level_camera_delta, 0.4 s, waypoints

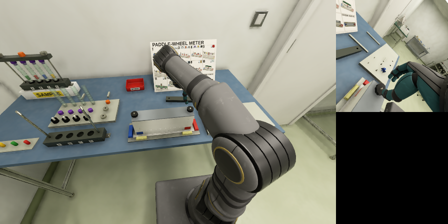R 99 354 388, 0 100 0, 100 0 5, 30, tips 13 20 104, 19 63 105, 5 64 105. Base. Head -7 47. Camera 528, 0 73 68, 100 0 0

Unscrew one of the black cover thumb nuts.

R499515497500520500511t500492501i500504500m500503501 B500500500
